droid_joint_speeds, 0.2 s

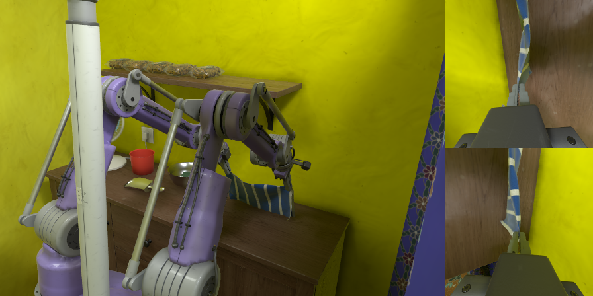R joints -5 27 118 -4 52 -84, 650 -131 961, 55 0 -83, 83 0 55, 2. L joints -5 27 118 -4 52 -84, 650 131 961, 55 0 -83, -83 0 -55, 2. Torso joints 327. Camera -427 -512 1508, 80 50 -34, 53 -85 2

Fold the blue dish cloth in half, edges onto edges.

[-0.04, -0.11, 0.85, -0.09, -0.24, 0.08, 0.93, -0.04, -0.11, 0.86, -0.10, -0.26, 0.08, 1.00, 0.000]
